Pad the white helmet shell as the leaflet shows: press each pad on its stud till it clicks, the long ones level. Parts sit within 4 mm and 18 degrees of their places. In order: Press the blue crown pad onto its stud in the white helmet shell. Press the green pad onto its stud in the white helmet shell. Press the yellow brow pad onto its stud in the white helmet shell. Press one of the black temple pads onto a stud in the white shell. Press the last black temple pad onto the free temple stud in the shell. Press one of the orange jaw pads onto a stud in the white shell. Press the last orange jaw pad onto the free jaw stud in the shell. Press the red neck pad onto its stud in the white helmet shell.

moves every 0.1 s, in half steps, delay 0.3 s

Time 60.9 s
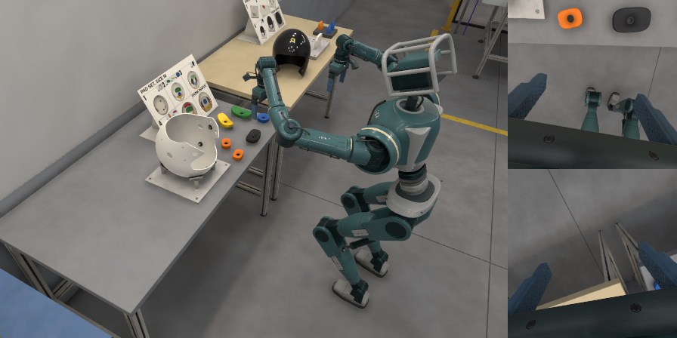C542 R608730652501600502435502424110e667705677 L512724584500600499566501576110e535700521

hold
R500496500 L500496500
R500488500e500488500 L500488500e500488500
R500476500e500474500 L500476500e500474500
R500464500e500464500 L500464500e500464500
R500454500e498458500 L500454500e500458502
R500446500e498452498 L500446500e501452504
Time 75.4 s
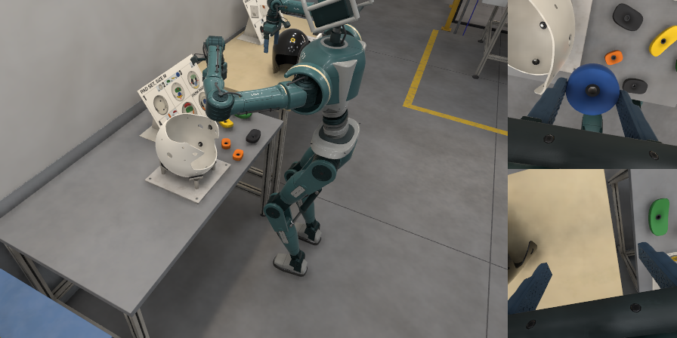C542 R531710708500600502453502412110e599667721 L460705580497600501549501587063e475666511

L438508415
L440510418498498502500
L453518435
L466522455
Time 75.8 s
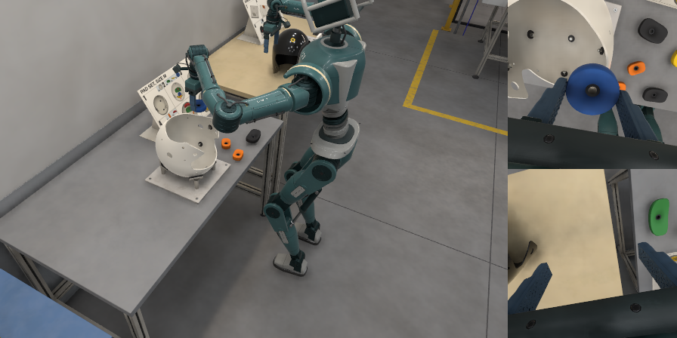C542 R531710708500600502453502412110e599667721 L446706562496600502550501587063e482668498

L482516477
hold
hold
hold
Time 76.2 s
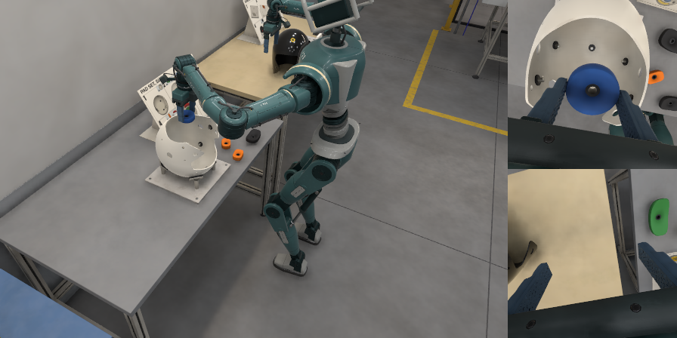C542 R531710708500600502453502412110e599667721 L437710549495600501549501587063e486669491

hold
L500526500502500500500e503500493
L500554500e509506491
L500574500502502500500
L500584500502502500500
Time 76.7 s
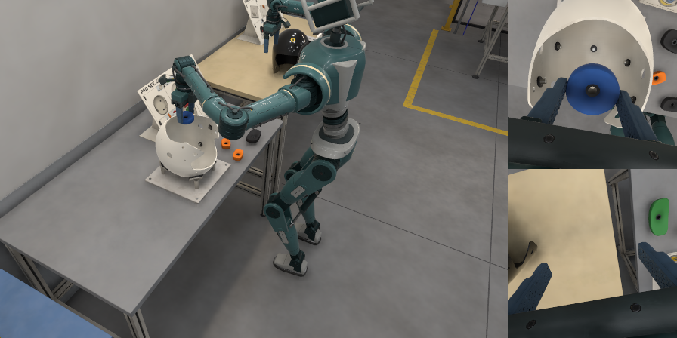C542 R531710708501600502453502412110e599667721 L437710549495600501549502587063e487669491

L498590502
L496592503
L494592503
L494590503
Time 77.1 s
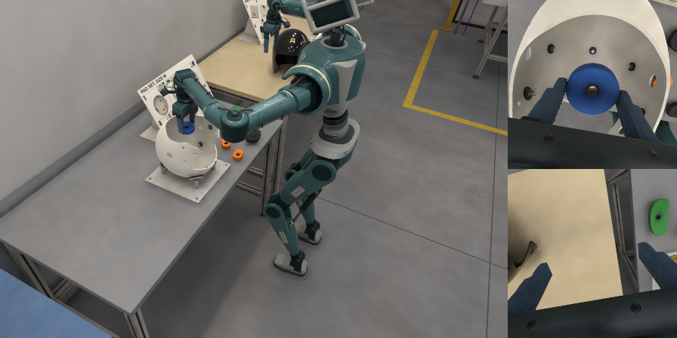C542 R531710708500600502453502412110e599667721 L437724549495600502550500587063e488672490

L495588505
L493584505e490520516
L493574505
L493562505
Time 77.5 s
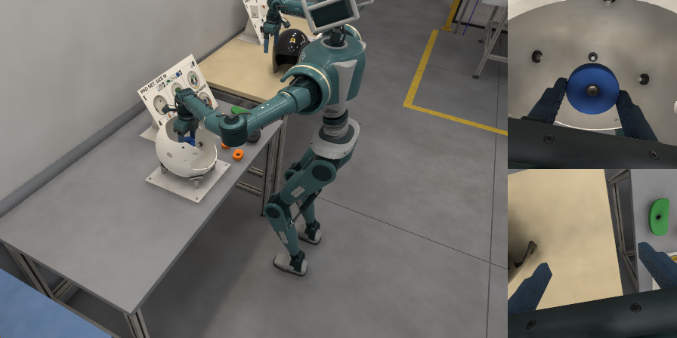C542 R531710708500600502453502412110e599667721 L436744550496600502550500587063e487677491

L496556503
L496548503
L496540501
L498532500
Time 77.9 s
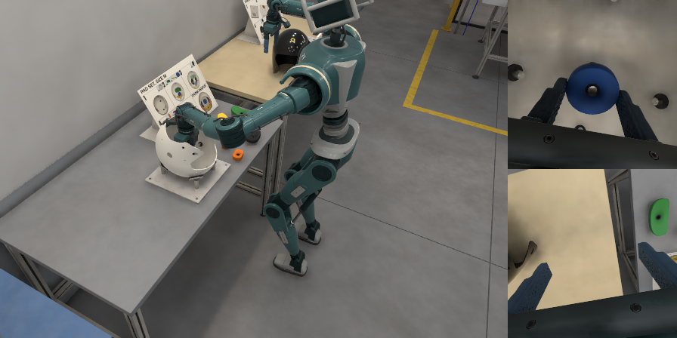C542 R531710708501600502453502412110e599667721 L435760551496600502549500587063e485682495

L498518500
hold
hold
hold
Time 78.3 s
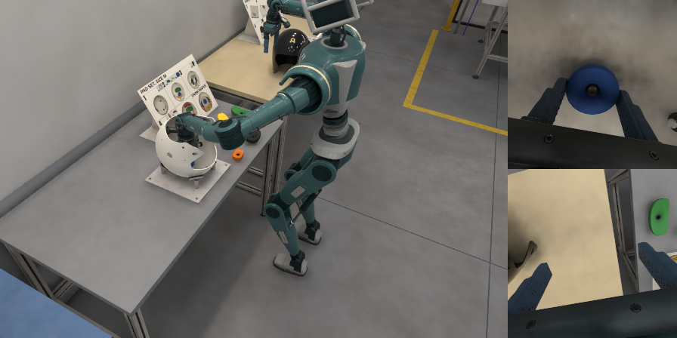C542 R531710708500600502453502412110e599667721 L434769551495600502550500587063e484686497

hold
L500500500
L500502500500500502500
L500506502
L502508500
L500510500
L498510500
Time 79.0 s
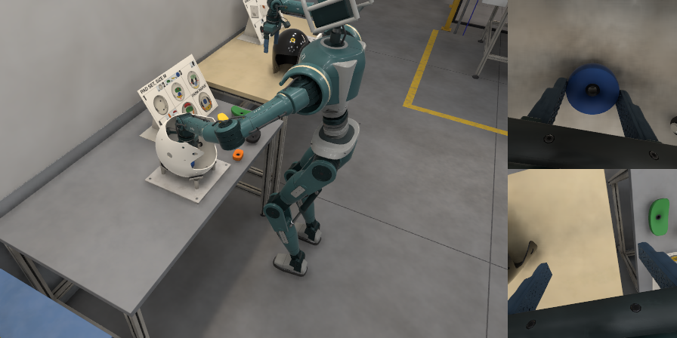C542 R531710708501600502453502412110e599667721 L434770551495600503549500587063e484686497

L498510502
L498510502
L500510502
L500510502
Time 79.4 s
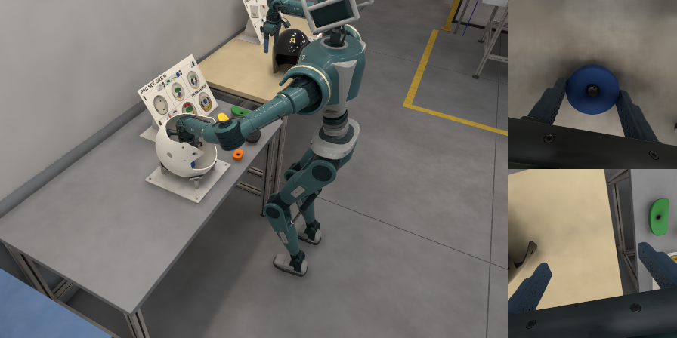C542 R531710708501600502453502412110e599667721 L434772551494600503549500587063e484687498

L498508502
hold
hold
hold
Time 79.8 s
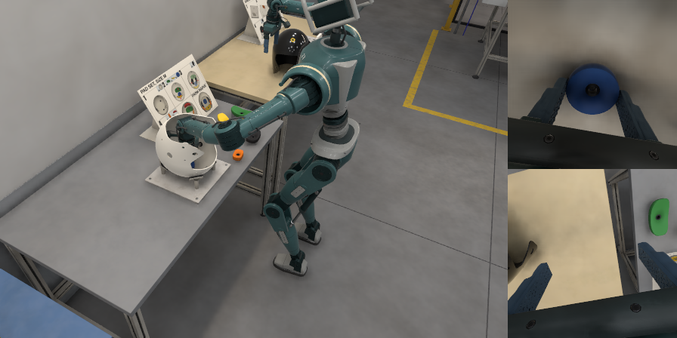C542 R531710708500600502453502412110e599667721 L434774551494600502549501587063e484688499

L498504502502500500509
hold
hold
L499504504500500500514
L499504504500500500509
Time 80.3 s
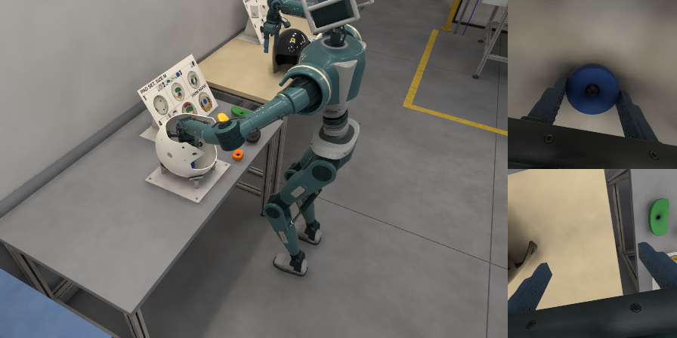C542 R531710708500600502453502412110e599667721 L434774551494600502549501587063e484688499

hold
hold
hold
hold
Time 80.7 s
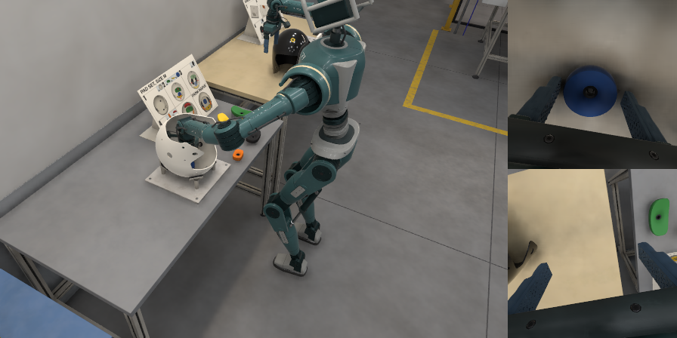C542 R531710708501600502453502412110e599667721 L433775552494600502550501587077e484688499

hold
hold
L502484498
L502468498
L502456500
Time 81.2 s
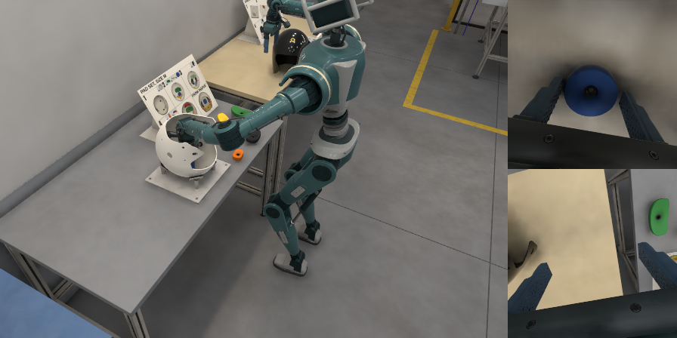C542 R531710708500600502453502412110e599667721 L433775552494600503550501587072e484688499

L502450500
L501436496500498500500e505470483
L503426493
L505414493
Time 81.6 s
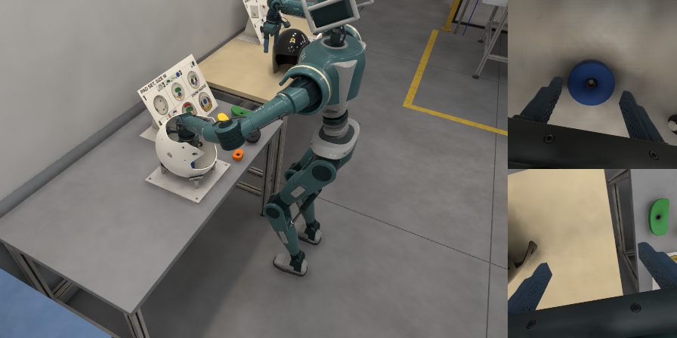C542 R531710708500600502453502412110e599667721 L434768551494600503549501587072e484686497

L507406495500500500500
L507398495
L505398493
L505396495
